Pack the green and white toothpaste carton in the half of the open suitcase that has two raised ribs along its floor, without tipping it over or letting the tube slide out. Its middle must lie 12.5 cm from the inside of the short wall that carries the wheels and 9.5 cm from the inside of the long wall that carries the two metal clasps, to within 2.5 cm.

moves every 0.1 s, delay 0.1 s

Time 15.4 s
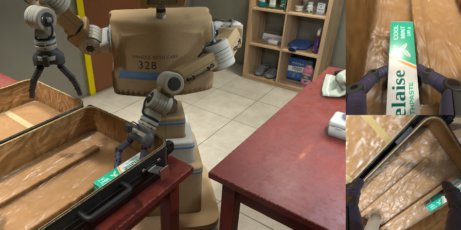C529 R405612490500600500600500509126t500426646i500574647e383540541 L459661454452574452423492564038t500527646i500472646e537592517

Lt500493498i500510498
Lt500501500i500499500
Lt500503500i500497500
Lt500504500i500496500
Lt500510500i500491500
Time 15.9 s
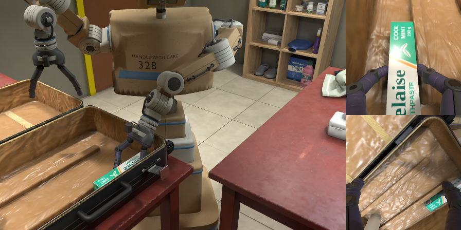C529 R405612490500600500600500509126t500426646i500574647e383540541 L459661454452574452423492564042t500529646i500470646e537592517

Lt500510500i500493500
Lt500507500
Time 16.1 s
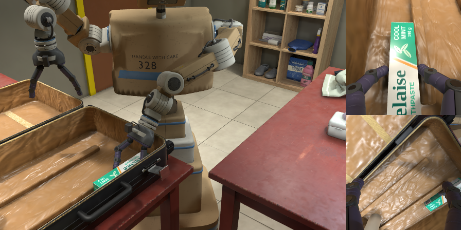C529 R405612490500600500600500509126t500426646i500574647e383540541 L459661453452574452423492564048t500532646i500467646e537592517

Lt500502500i500499500
L501496502
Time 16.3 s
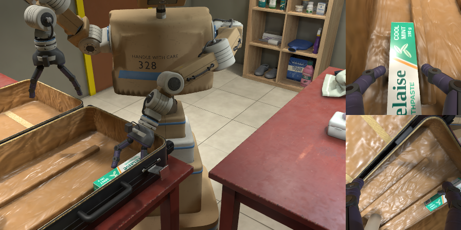C529 R405612490500600500600500509126t500426646i500574647e383540541 L459661453452574452423492564059t500539646i500463646e537592517

L501492502
L501485502
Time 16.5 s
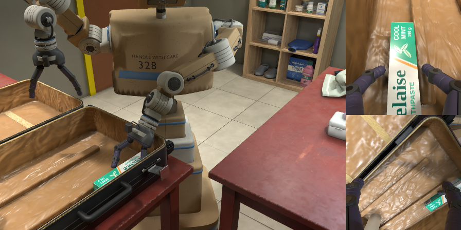C529 R405612490500600500600500509126t500426646i500574647e383540541 L459661454452574452423492564060t500539646i500462646e537591517

L501477502
L501470503
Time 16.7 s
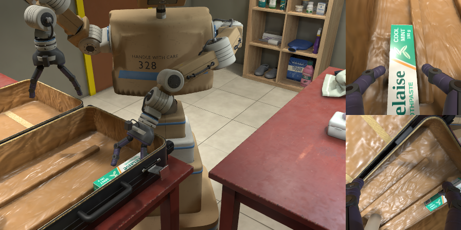C529 R405612490500600500600500509126t500426646i500574647e383540541 L459658454452573452423492564059t500539646i500463646e537590517

L500464504
L502460506
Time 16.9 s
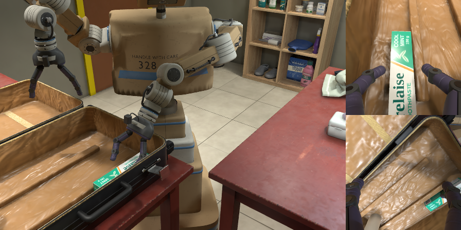C529 R405612490500600500600500509126t500426646i500574647e383540541 L459653454452573452423492564059t500539646i500463646e538586517

L504459509
L505460509
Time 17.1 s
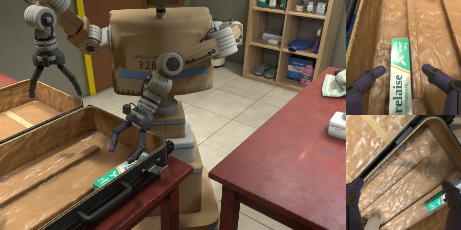C529 R405612490500600500600500509126t500426646i500574647e383540541 L459644455452573452423492564059t500539646i500463646e539580518

L505463509
L504472508
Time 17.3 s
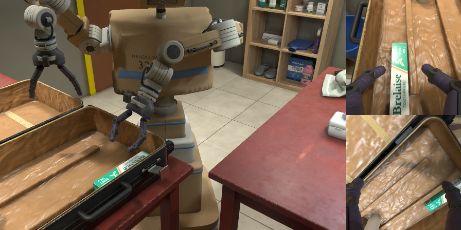C529 R405612490500600500600500509126t500426646i500574647e383540541 L460636457452573451423492564059t500539646i500463646e541575519

L503482506
L502490503
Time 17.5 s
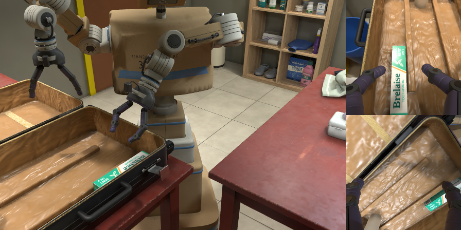C529 R405612490500600500600500509126t500426646i500574647e383540541 L461630458452573452423492564059t500539646i500463646e542571520

L501495502
hold
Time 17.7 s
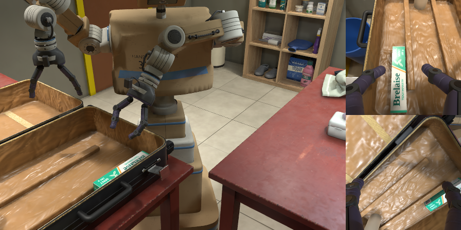C529 R405612490500600500600500509126t500426646i500574647e383540541 L461628459452573452423492564059t500539646i500463646e542569520

hold
hold
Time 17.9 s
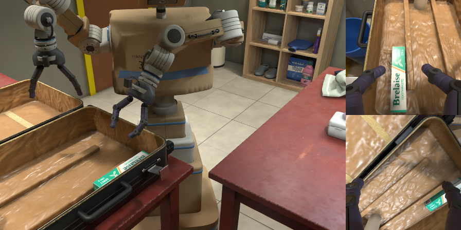C529 R405612490500600500600500509126t500426646i500574647e383540541 L461628459452574452423492564059t500539646i500463646e542569520

hold
hold
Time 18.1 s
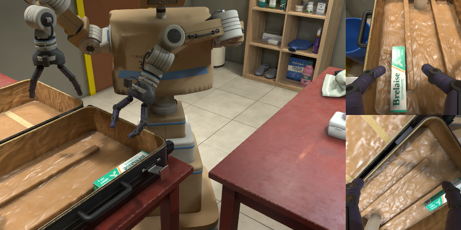C529 R405612490500600500600500509126t500426646i500574647e383540541 L461628459452574452423492564059t500539646i500463646e542569520

hold
hold
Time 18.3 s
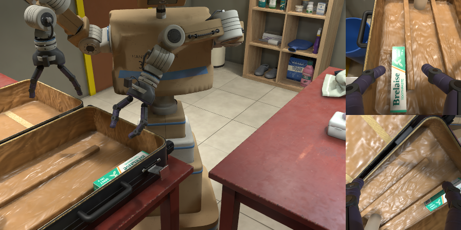C529 R405612490500600500600500509126t500426646i500574647e383540541 L461628459452574452423492564059t500539646i500463646e542569520

hold
hold
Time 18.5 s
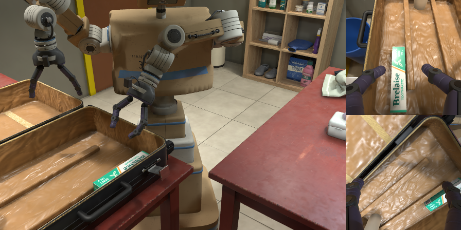C529 R405612490500600500600500509126t500426646i500574647e383540541 L461628459452574452423492564059t500539646i500463646e542569520

done
